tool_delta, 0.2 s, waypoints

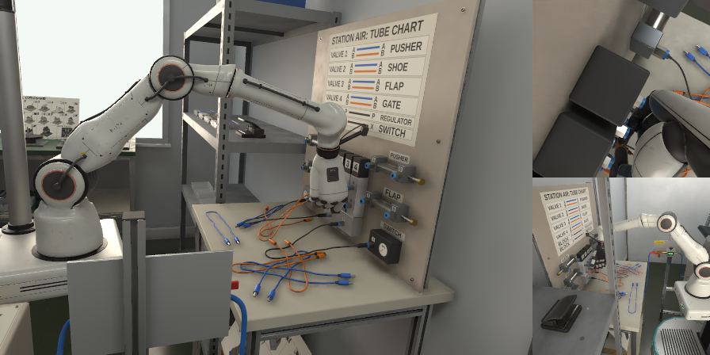R 215 331 1120, -4 60 80, 23 79 -57, 0, tips 24 54 154, 26 78 157, 9 64 89, -14 62 79, -31 59 72. Base. Camera 1311, 2 24 97, 100 -8 0

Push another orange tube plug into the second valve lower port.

R498500500500499500500t504518490i504482489m500499501r500500499l501500500 B500500500
